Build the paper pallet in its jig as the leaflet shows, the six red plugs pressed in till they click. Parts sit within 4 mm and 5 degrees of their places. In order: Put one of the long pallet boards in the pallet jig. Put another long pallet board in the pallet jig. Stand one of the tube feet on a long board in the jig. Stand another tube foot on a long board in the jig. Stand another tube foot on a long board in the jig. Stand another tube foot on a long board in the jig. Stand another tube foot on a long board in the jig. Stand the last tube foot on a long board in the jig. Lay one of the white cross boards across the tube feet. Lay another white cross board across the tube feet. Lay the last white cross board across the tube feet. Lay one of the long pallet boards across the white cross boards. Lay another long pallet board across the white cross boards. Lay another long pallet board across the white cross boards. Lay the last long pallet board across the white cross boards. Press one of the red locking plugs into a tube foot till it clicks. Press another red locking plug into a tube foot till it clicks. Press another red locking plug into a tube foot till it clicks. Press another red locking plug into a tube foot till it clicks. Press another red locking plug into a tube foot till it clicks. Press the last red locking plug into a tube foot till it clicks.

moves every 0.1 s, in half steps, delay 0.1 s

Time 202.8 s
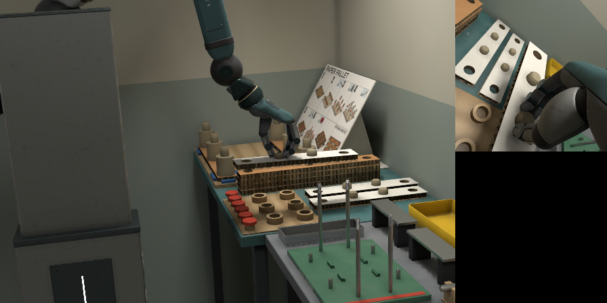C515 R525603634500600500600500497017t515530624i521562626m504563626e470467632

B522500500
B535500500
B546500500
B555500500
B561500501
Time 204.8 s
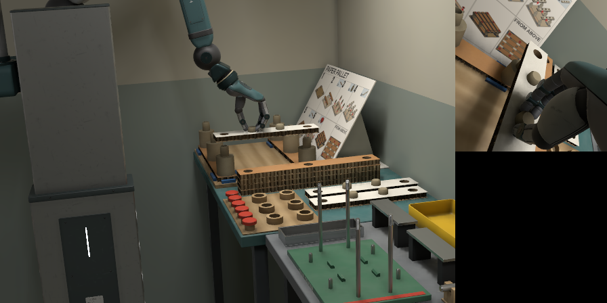C515 R511603709500600500600500497018t515530624i521562625m504563625e456467706

hold
R499502501
R497504506500500500500
R495508507
R497510503501500499500
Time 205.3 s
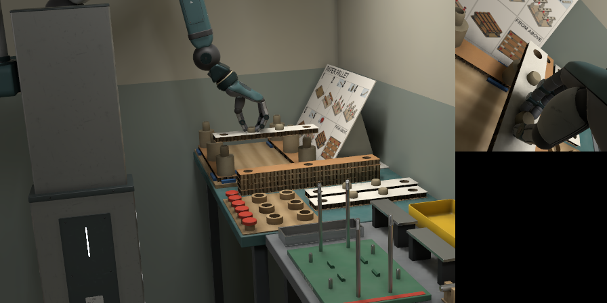C515 R511604709500600500600500498018t515530624i521562625m504563625e457467706

R499520501
R501528501
R501528501
R501520499
R499512499
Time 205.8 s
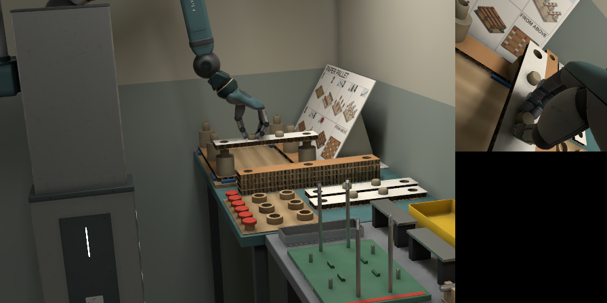C515 R511610709500600501600500497018t515530624i521562625m504563625e460472706

hold
hold
hold
R499506501
R497512503
R497512500
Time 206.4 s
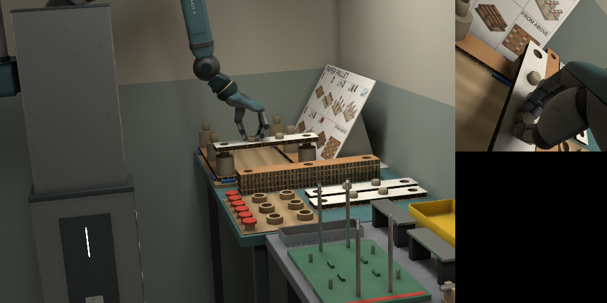C515 R511612710501600501600499497018t515530624i521562625m504563625e461474707

R497506497
R500504494500500500500
R503506497t500514495i499491497m500494497
R503508500t500516495i499490497m500493497
R504510502t500518494i499488496
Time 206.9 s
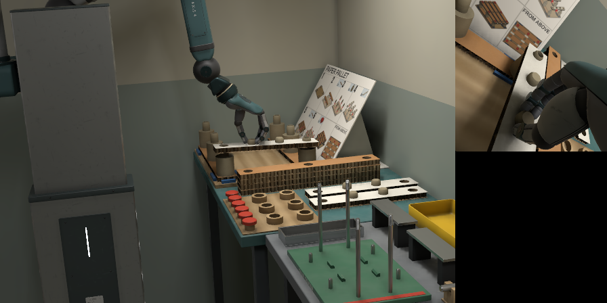C515 R511613709500600501600500497018t515530624i521562625m504563625e462475706

R501512501
R499512499
R497508500t501511497i500493498m501495498
R497506500
hold
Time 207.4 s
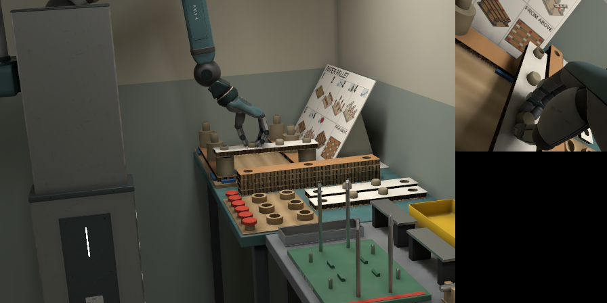C515 R511615709500600501600500497017t515530624i522562625m504563625e463477706

hold
hold
R500502500t500509498i499495499m500496499
Rt500503499i500498499m500499499
R500500500t500499500i500501500m500501500
R500496500t500497500i500503500m500503500
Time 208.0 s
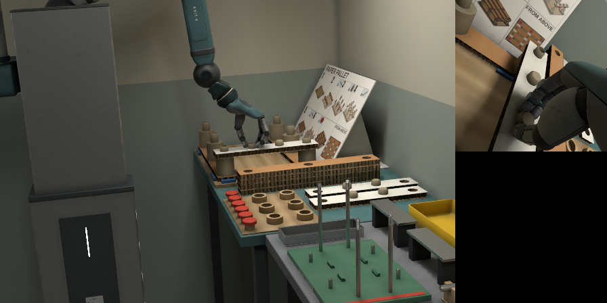C515 R511616709501600501600499497019t515529624i522562625m504563625e463477706

R500482500t500495500i500505500m500505500
R501468499t500486500i500516500m500515500
R501464499t500489500i500514500m500512500
R499470499i499509500
R497482500
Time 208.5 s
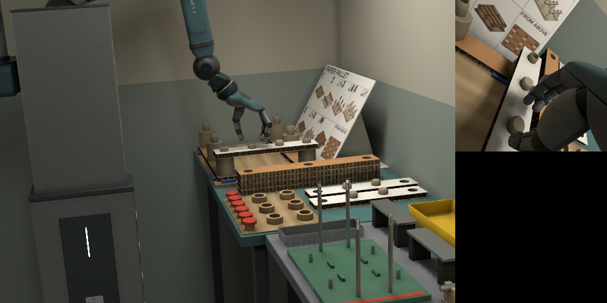C515 R511609709501600501600499497046t514517624i522578625m504578625e460471706

hold
Rt501500500
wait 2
B496500500
B488500500
B478500500
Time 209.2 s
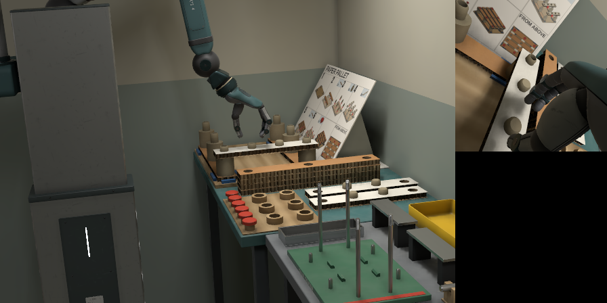C515 R511608709501600500600499497047t515516624i521578625m504578625e460471704

R502500496 B469500500
B461500499
B454500499
B447500499
B440500500
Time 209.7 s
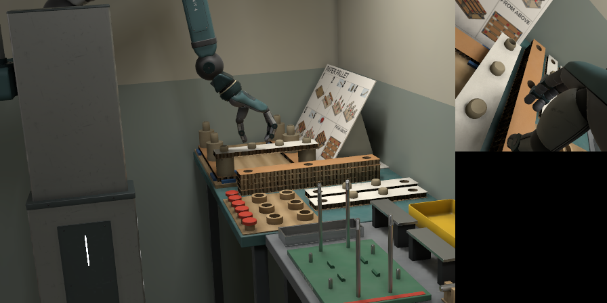C515 R514608692501600500600499497047t515516624i521578625m504578625e462471689

B435500499
B431500499
B429500499
B427500499
B426500499
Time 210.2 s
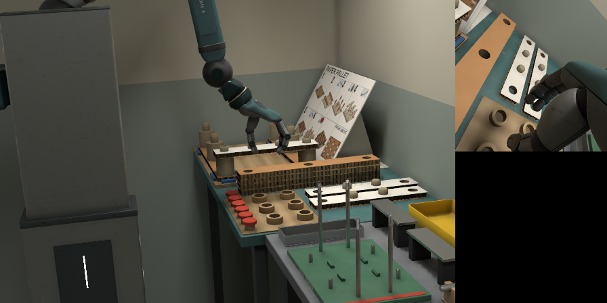C515 R521608655501600501600500497047t515516624i521578625m504578625e470471648

B427500499
B429500499
B433500499
B437500499
B442500500
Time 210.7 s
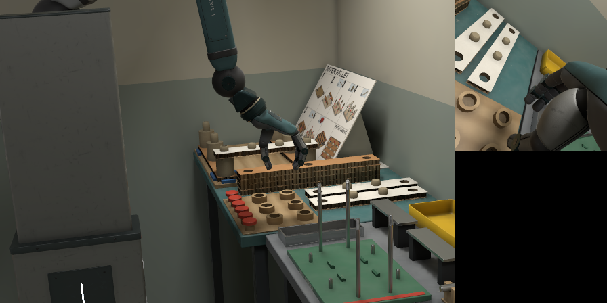C515 R527608618500600501600500497047t515516624i521578625m504578625e476471613

B448500500
B455500500
B463500499
B472500499
B481500500
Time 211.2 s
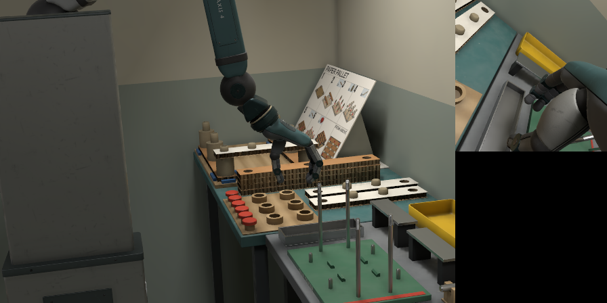C515 R531608596500600501600500496047t515516624i521578625m504578625e479471594

B490500500
hold
hold
hold
hold
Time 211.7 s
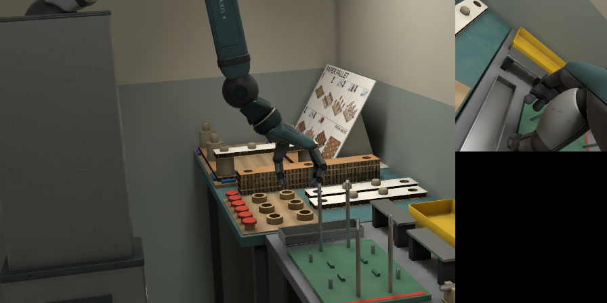C515 R532608591501600501600500496047t515516624i521578625m504578625e480471588

R503500503
R515500525500494500500
R531500551500488500500
R552504577500482500500
R571506598500478500500
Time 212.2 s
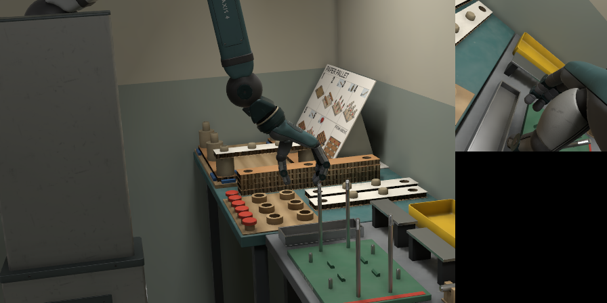C515 R535608596500600501600500500047t515516624i521578625m504578625e481471591

R576508612500478500500
R576508620500478500500
R575508622500478500500
R576510620500480500500
R577520622501482499500
